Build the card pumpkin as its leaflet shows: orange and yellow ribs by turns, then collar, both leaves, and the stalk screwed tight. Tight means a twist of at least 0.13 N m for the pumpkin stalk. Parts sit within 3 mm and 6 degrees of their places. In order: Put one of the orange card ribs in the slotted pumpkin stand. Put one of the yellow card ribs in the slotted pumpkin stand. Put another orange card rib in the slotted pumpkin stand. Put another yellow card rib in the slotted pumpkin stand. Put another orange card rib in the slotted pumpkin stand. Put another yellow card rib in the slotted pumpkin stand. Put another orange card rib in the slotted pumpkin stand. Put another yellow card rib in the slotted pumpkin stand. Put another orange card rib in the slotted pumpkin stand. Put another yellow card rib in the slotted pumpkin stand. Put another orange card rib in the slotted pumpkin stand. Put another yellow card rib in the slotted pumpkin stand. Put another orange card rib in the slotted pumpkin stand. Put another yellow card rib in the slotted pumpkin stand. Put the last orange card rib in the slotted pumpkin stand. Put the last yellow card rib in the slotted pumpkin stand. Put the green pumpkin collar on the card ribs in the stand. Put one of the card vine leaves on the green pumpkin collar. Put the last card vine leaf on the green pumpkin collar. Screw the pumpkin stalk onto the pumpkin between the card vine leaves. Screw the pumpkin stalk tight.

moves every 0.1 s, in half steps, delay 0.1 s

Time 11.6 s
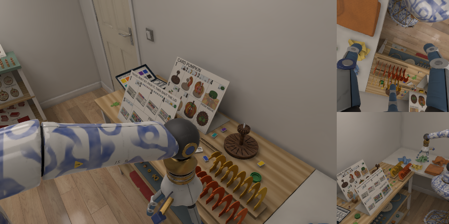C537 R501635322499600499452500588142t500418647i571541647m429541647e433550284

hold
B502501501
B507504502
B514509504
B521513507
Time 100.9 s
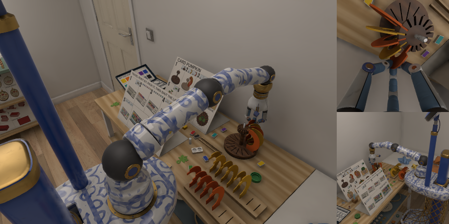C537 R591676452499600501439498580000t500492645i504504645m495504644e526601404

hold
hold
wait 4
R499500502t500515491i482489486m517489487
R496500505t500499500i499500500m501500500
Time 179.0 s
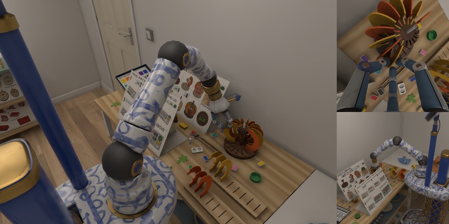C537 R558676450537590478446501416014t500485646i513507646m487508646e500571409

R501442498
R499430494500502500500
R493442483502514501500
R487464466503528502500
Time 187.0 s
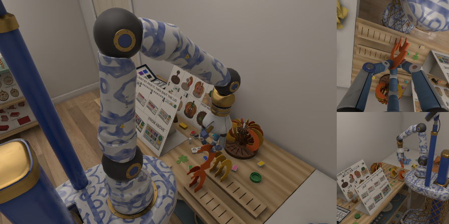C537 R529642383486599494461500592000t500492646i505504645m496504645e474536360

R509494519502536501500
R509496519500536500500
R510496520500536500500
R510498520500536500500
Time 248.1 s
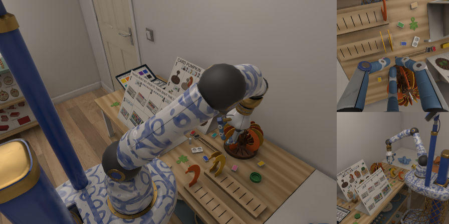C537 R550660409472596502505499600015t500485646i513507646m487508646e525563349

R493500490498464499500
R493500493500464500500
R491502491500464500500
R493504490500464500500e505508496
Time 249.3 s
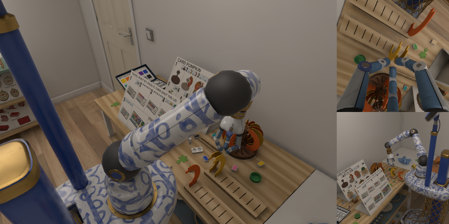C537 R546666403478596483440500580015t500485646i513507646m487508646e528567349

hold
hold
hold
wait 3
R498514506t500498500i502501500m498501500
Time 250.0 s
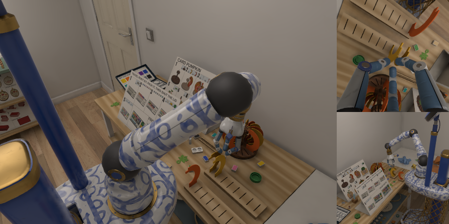C537 R546668403478596483439500579015t500485646i513507646m487508646e529568349

R496528509502502501500
R497534508
R498532503
R498528499
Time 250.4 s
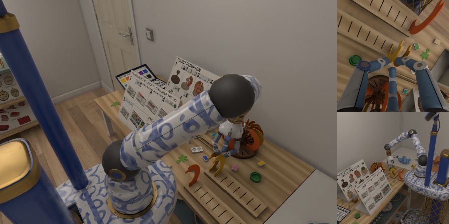C537 R546673404477596484440499580018t500483646i515508646m485509646e531571351

R500522497
R501514498
R501508498
hold
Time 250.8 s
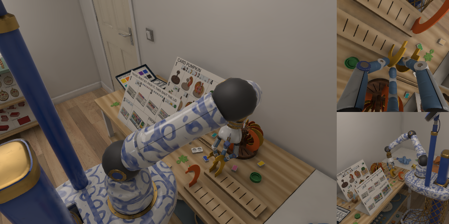C537 R545678404477596484440499580019t500483646i515508646m485509646e532573351

hold
hold
Rt500504500i496498500m503498500
hold
Rt500504500m503498500
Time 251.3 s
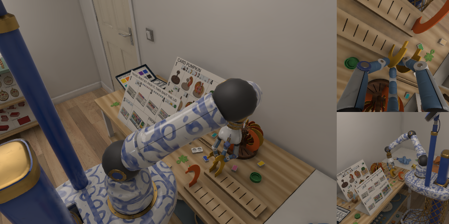C537 R546679404478596484440499580016t500484646i514508646m486508646e532573351

Rt500504500i496498500m504498500
Rt500504500i496498500
Rt500504500m504498500
Rt500501500i496498500m504498500
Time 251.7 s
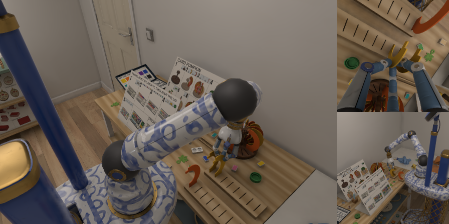C537 R546679404478596484440499580007t500489647i510506647m490506646e532573351

Rt500499500i496497500m504497500
Ri495497500m499500500
Rt500502499i499499499m501499499
Rt500514493i485491489m515491490
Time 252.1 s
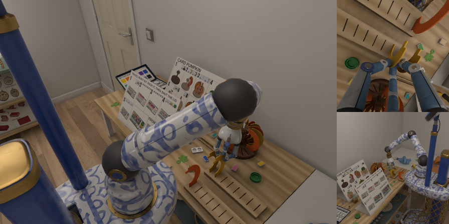C537 R546679404478596484440499580004t500488647i507504647m492505647e532573351

Rt500525485i474484476m528484477
Rt500530478i467480465m534480466
R498498499t500529479i468480467m533481467
R498492499t500528480m532481468
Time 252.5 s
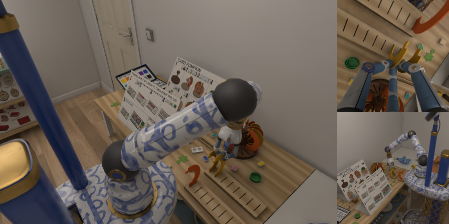C537 R546679404478596484440499580000t500492645i504504645m494504645e532573351

R499480502
R500464503
R502448501
R501432498e478470486
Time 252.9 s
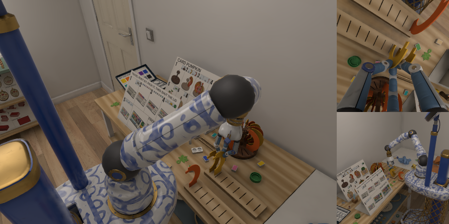C537 R546673404478596484440499580000t500492645i504504645m494504645e531571351

R502418497500500500500e473466483
R501410498e468462489
R500410503500504500500e467464494
R503418507499514502500e472472497
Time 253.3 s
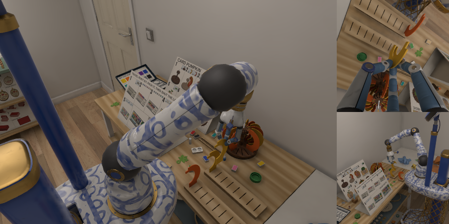C537 R546655404478596485440499580000t500492645i504504645m494504645e524563348

R507434507499524502500
R509458509499530502500
R511476508500534500500
R511484508500536500500
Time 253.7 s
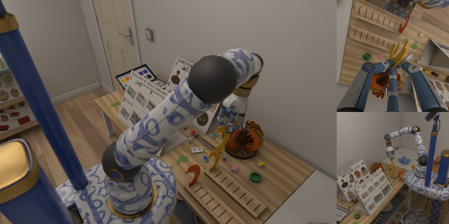C537 R547642406476596489456499590000t500492645i504504645m494504645e519558348

R510490507500536500500
R508494506500534500500
R508496506500534500500
R510498507500536500500
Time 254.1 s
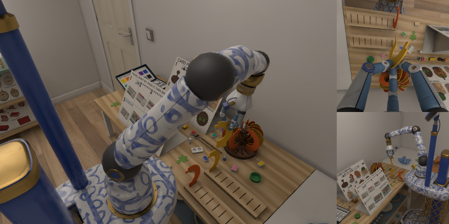C537 R549640407474596496482500598000t500492645i504504645m495504645e518556348

R510498507500536500500
R510498507501534498500
R510498507501534498500
R510498507500536500500e498498496
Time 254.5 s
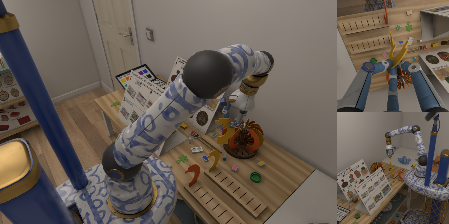C537 R551640409474597503509500600000t500492645i504504645m495504645e517555348

R509498509500536500500
R510498507500534500500
R510498507501534498500
R510498507501536498500
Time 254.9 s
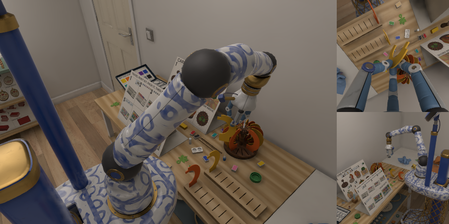C537 R553640411476597510536500593000t500492645i504504645m495504645e516555348

R508496506500536500500
R510498507500534500500
R509498509500534500500
R507496507500536500500
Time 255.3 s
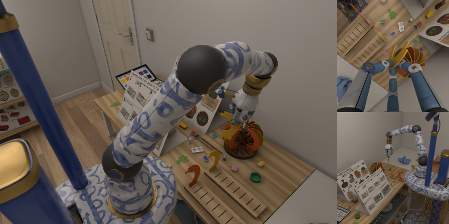C537 R555639413479597516559500580000t500492645i504504645m495504645e514553349

R506496509500536500500
R507496507498534499500
R508498506500534497500
R507498507501536498500
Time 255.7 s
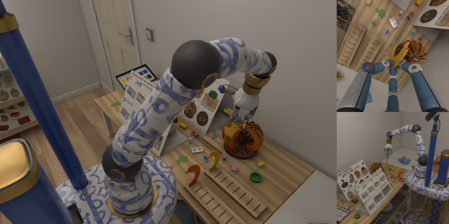C537 R557639415485597520579500561000t500492645i504504645m495504645e511551351

R509496509500536500500
R509496509500534500500e492496504
R509498509500534500500e492496504
R507496507500536500500e490492507
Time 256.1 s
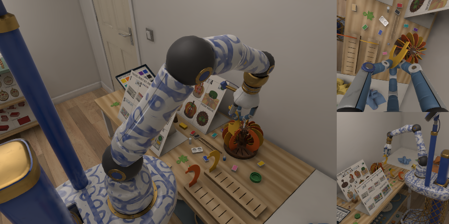C537 R559638417491597523593500538000t500492645i504504645m495504645e508549352

R507496510500536500500
R507496510500534500500
R509498509498534499500
R509500509498534499500
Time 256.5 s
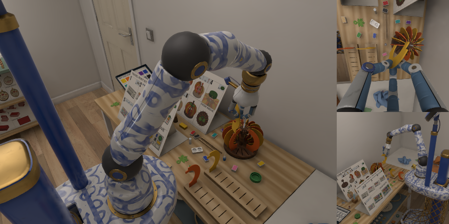C537 R561637419497597525599500511000t500492645i504504645m495504645e506548354

R509498509501534498500
R507498507500536500500
R507500507500536500500
R507502510500534500500
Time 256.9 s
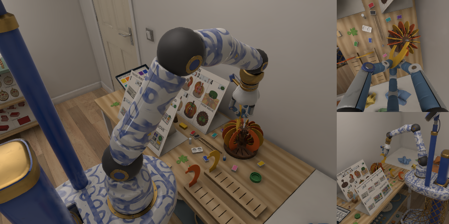C537 R563637421504597524599500484000t500492645i504504645m495504645e504546357

R507504510498534499500
R506508509498536499500
R504522508500532500500
R506546505501526498500
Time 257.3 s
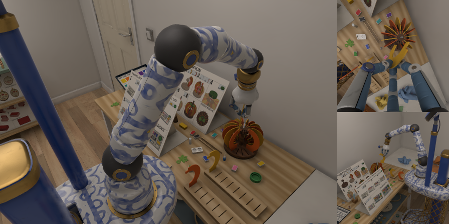C537 R564639423510597522591500458000t500492645i504504645m495504645e503546361

R508568503501518498500
R505584504
R503588500501502498500e539530511
R502584497502500497500e537528507
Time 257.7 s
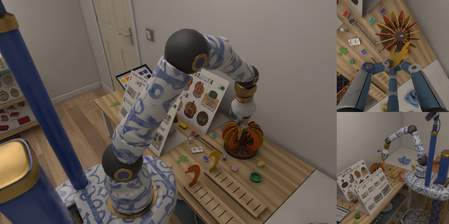C537 R566655424512597521586500449000t500492645i504504645m495504645e508549365

R501572498505500496500
R500556503505500496500
R500542503
R497530500502500497500
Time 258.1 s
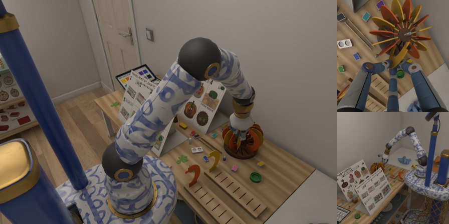C537 R566670424514596524586500448000t500492645i504504645m495504645e515555367

R497518500
hold
hold
R500500500
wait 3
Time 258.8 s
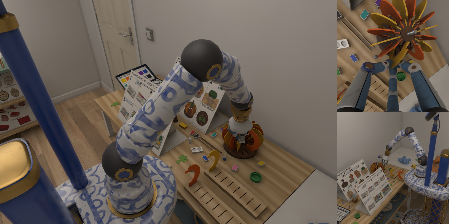C537 R566673424516596524586499448000t500492645i504504645m495504645e516557368

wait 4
R499504502498498503500
R499506502495494504500
R499504502
hold
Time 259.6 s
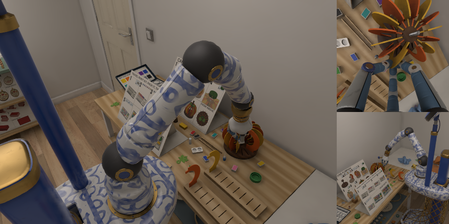C537 R566674425513596523587500451000t500492645i504504645m495504645e517558369

hold
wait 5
R501502498
hold
hold
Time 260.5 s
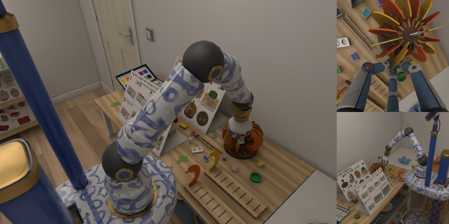C537 R566674425513596523587499451000t500492645i504504645m495504645e517558369

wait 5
R499500502498500499500
hold
R499502502
R500504500
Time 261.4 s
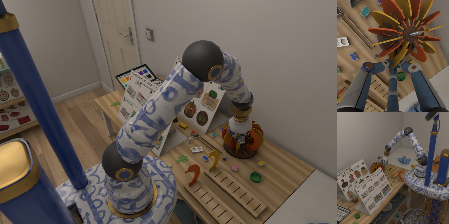C537 R566675425514597522587499451000t500492645i504504645m495504645e517558370

R500504500
R500504500
R500506500
R500506500i469480468
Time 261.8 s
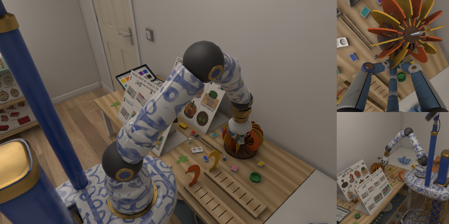C537 R566676425514597522587499451000t500492645i504504645m495504645e517558370

R500504500
hold
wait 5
Rt500515492i482489487m518489487
Rt500501500i499500500m501500500
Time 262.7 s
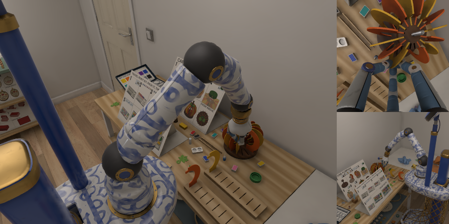C537 R566677425514597522587499451000t500492645i504504645m495504645e518559370

Rt500499500i501500500m499500500
Rt500499499i501500499m499501499
Rt500499499i501500499m499500499
Rt500498499i502500499m499501499
Rt500497500i502501500m498501500
Rt500498500
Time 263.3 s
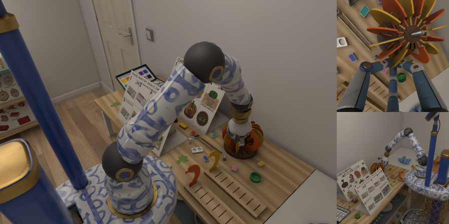C537 R566677425514597522587499451005t500488645i507506645m492506645e518559370

Rt500501500m499500500
Rt500501500
hold
R501500498
hold
R503500500t500499500i503501500m499501500
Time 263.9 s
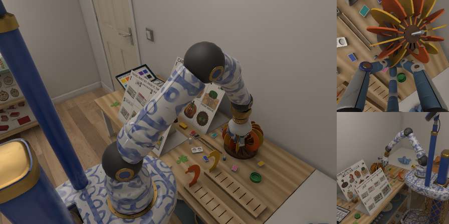C537 R566677424514597522587499451007t500488646i508507645m491506645e518559370

Rt500498501i504501501m497501501
Ri504501501
Rt500498501m497501501
Ri502500501
hold
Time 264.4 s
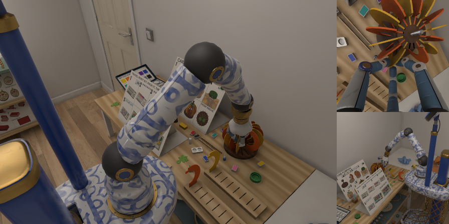C537 R566677424514597522587499451013t500485647i512508646m487507646e518559370

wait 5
R500496500
R500490500
R501476498
R501460498
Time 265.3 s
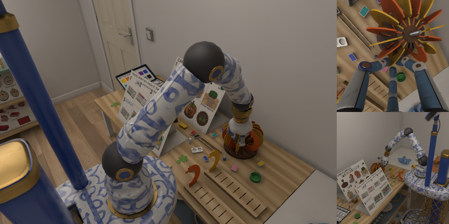C537 R566675424514597522587499451014t500485647i513507647m487508646e518559370

R500442497
R496434495500496500500
R489448492500484500500
R485468487500472500500
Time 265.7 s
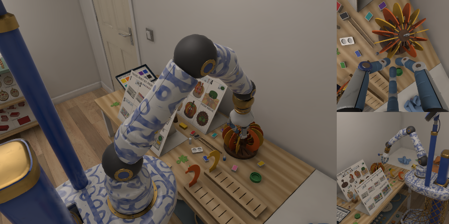C537 R566663424514596522588498453014t500485647i513507647m487508646e512553366

R483486485502466501500
R482498487502464501500e511502461
R481500486502464501500e511504464
R479502485502466501500e506504467
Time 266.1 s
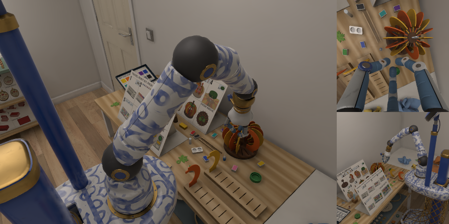C537 R562660421508596526597498477014t500485647i513507647m487508646e512551359

R478502486502466501500
R479500488502466501500
R479500488502466501500
R479500488502464501500
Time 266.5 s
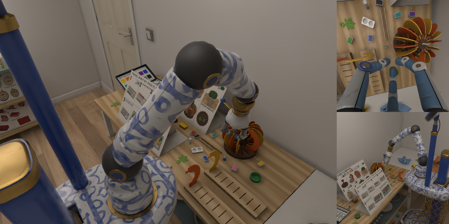C537 R557660418500596528600499504014t500485647i513507647m487508646e513552353

R478500486502464501500
R479500485502466501500
R479500485502466501500
R478500486502466501500
